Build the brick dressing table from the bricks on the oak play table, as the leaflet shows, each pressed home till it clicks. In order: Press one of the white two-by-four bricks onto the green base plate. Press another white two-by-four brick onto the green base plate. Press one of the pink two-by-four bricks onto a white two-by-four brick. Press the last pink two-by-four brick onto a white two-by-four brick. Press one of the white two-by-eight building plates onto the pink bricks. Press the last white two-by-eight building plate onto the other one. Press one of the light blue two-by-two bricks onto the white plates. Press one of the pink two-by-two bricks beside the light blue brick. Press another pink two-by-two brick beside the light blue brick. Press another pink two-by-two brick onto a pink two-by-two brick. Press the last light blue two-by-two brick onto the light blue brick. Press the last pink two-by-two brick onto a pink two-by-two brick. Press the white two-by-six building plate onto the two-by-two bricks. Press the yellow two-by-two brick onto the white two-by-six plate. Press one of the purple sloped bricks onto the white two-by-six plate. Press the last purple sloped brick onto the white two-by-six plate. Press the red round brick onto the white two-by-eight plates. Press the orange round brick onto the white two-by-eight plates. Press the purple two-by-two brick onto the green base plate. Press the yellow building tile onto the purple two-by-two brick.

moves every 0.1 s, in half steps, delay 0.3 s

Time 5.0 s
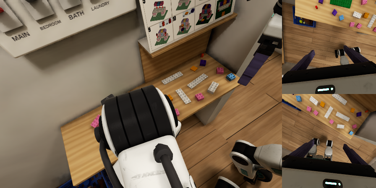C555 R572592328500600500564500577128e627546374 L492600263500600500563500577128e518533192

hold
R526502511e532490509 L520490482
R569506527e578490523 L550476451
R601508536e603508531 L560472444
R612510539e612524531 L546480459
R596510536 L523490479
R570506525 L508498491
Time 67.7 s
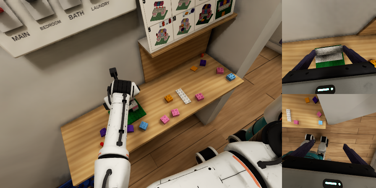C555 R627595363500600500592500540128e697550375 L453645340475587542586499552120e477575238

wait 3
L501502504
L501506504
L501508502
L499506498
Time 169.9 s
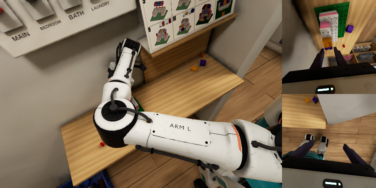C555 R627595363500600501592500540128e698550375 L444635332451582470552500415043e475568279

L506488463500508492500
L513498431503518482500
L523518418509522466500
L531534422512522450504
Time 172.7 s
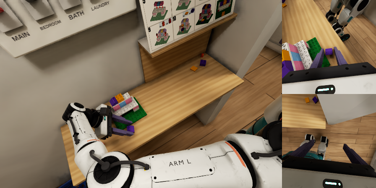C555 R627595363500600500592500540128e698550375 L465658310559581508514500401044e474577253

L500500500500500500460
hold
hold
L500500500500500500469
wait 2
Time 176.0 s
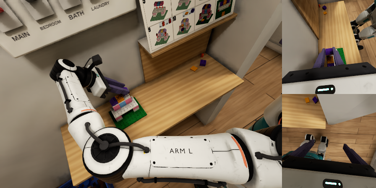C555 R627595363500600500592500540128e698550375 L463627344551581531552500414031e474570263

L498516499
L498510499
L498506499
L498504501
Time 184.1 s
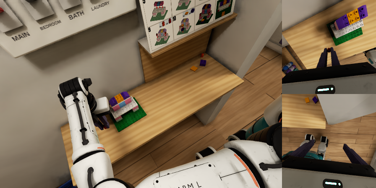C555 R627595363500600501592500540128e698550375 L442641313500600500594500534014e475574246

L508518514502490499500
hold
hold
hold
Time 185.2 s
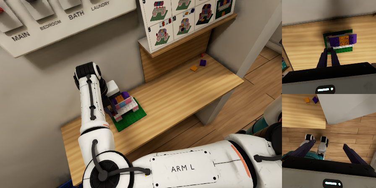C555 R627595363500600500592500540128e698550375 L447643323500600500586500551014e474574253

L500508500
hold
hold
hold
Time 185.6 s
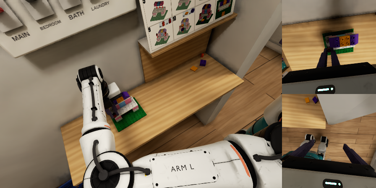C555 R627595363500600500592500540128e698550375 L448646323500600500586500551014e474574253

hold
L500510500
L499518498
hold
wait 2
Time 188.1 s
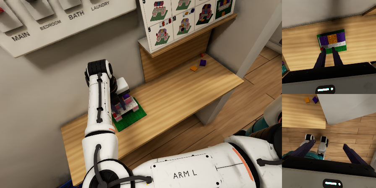C555 R627595363500600500592500540128e698550375 L461640328497600509589499545026e475573248

L616504565518510505500
L619506571518510505500e495494560
L618506571518508505500e495492573
L611502571518508505500e500496584
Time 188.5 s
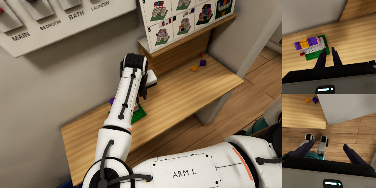C555 R627595363500600500592500540128e698550375 L486639342492597523593499537023e474573253

L607506572516508504500e506500596
L605508577514506504500e518500614
L604510583514506504500e528506621
L601508586514506504500e537508616
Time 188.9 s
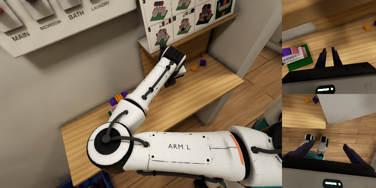C555 R627595363500600501592499540128e698550375 L511640357490593535595499531023e474572273

L597508588513506502500e549510613
L591508587513506502500e559512605
L592510589513506502500e565512597
L592512589511504503500
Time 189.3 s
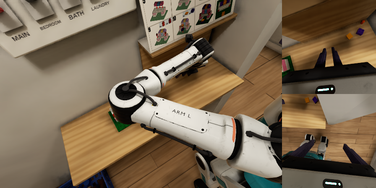C555 R627594363500600501592499540128e697550375 L536643379488588546596499526023e483574300

L591510594511504503500
L587512595511506503500
L583516596509504503500e593518566
L578522591509504502500e595514557
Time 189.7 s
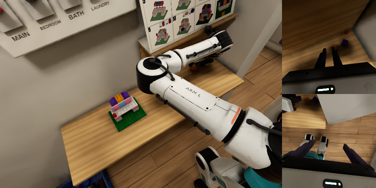C555 R627595363500600501592499539128e697550375 L554645396488585552597500523023e500577321

L557524573e574516538
L532522551504502501500e548524519
L512512528e521514506
hold
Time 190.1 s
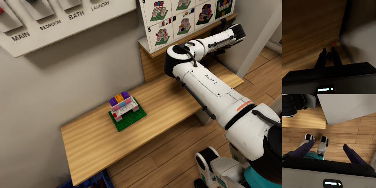C555 R627595363500600500592499539128e697550375 L571650415488582557598500521023e520581333

hold
hold
hold
hold
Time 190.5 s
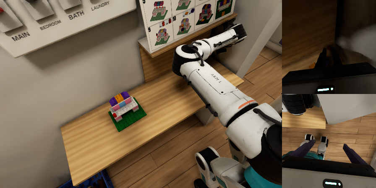C555 R627595363500600500592500540128e698550375 L573651419488581558598500520023e523583334

hold
L498514509
L497530518
L496536516
L495532512
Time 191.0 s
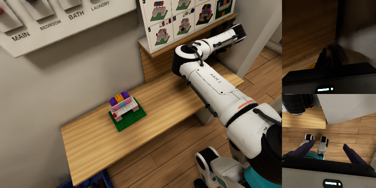C555 R627595363500600501592500540128e698550375 L573652419488581558598500520023e523583334

L498522507
L499514504
L501506502
hold
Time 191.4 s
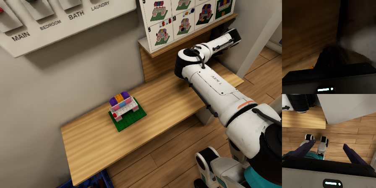C555 R627595363500600500592500540128e698550375 L572659422488581558598500520023e525588335

L500500500500502500477
hold
hold
hold
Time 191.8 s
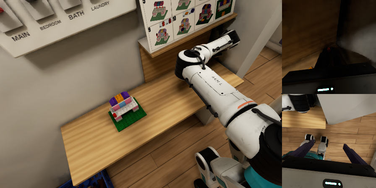C555 R627595363500600500592500540128e698550375 L572660423489581558598500519023e525588335

hold
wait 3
L499484498
L495470491500498500500
L472464469500496500500e461474489
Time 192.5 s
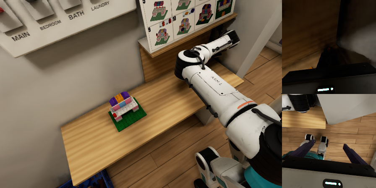C555 R627595363500600500592500540128e698550375 L572660423489581558598500519014e525588334

L444466446500494500500e432468475
L422470429498492499500
L409476421498490499500
L404478418498490501500
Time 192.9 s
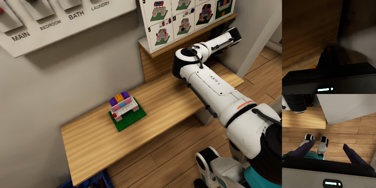C555 R627595363500600500592500540128e698550375 L568653418487580558598500521014e516583331

L402480417498490501500e413478426
L399482415498490501500e419478418
L395482415498488501500e422480407
L393482415498488501500e430480398
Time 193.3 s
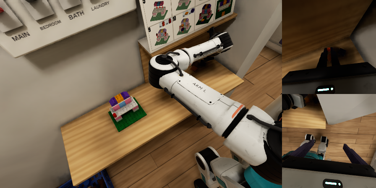C555 R627595363500600500592500540128e698550375 L548648400484581557596499528014e496579317

L395482415498490501500
L395486415498490501500
L396492417498488501500
L398492418498488501500
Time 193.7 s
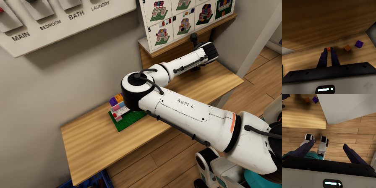C555 R627595363500600500592500540128e698550375 L525643382480581555594499535014e480575294

L402492417498490501500e482496370
L401494415500490500500e495496366
L398498412501488502500
L396506412501488502500
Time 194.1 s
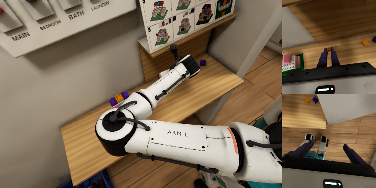C555 R627595363500600500592500540128e698550375 L503641363476581553591500542014e473575265

L400512419500490500500
L425516439500492500500
L455516461499494502500
L480512481
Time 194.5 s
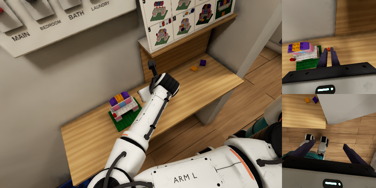C555 R627595363500600500592500540128e698550375 L480641344471581552587500550014e478575236

hold
hold
hold
hold
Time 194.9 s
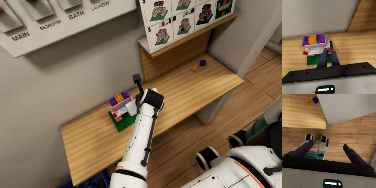C555 R627595363500600500592500539128e698550375 L472644337469581550585500552014e481575230

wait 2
L501502502499500498500
L501506502
L498510501
L500510500
L502506499
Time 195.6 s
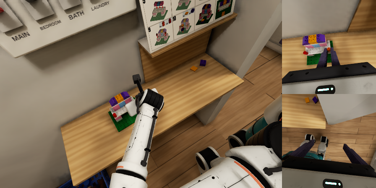C555 R627595363500600501592500540128e698550375 L472644337469581550585500552014e480575231

hold
hold
L500500500499500498500
hold
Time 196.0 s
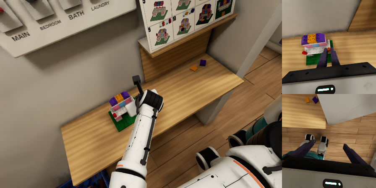C555 R627595363500600500592500540128e698550375 L472646337469581550585500552014e480576231

hold
L498502499
hold
L498502501
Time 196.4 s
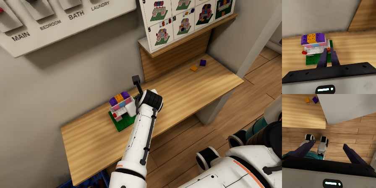C555 R627595363500600500592500540128e698550375 L472646337470581550585499552014e480576231

L501502502
hold
hold
L500502500
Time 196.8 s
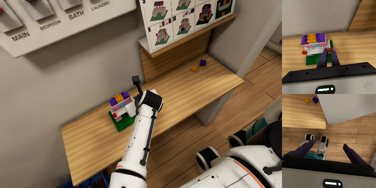C555 R627595363500600501592500540128e698550375 L472646337470581550585499552014e480576231

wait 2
L498502501500500500500
L497504503
hold
L500502500
L500508500
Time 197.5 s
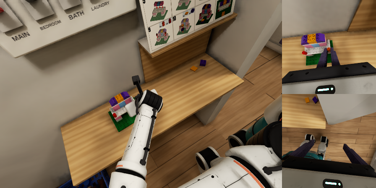C555 R627595363500600500592500540128e698550375 L471646337470581550585500552014e480576231

L500514500
L500512500
hold
hold
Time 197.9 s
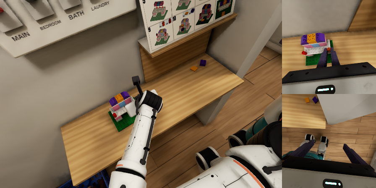C555 R627595363500600501592500540128e698550375 L471647337469581550585500552015e480576231

L500508500
L500506500498500499515
L500506500498500499512
hold
L501504502500500500500
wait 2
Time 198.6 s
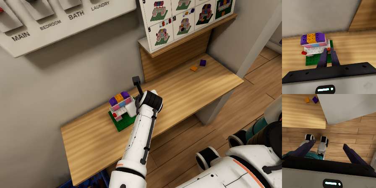C555 R627595363500600500592500540128e698550375 L471648337470581550585500552029e480576232

hold
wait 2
L500488500
L501476502
L500472500
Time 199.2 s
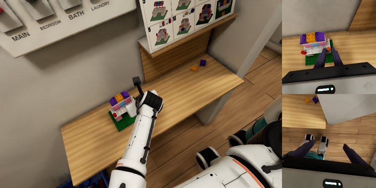C555 R627595363500600500592500540128e698550375 L472648337469581550585500552027e480576232

L507472504500502500519
L536472523498510499500
L568472546496518499500
L590482563496524499500
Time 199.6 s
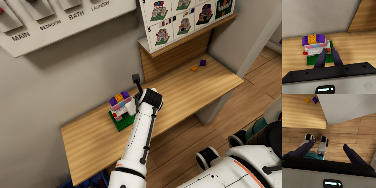C555 R627595363500600500592500540128e698550375 L472643337470581550585500552026e480575231

Re502500499 L603492571495528497500e474492595
L607500570495530497500e481488604
L604500569498530499500e491488607
L607506572499528498500
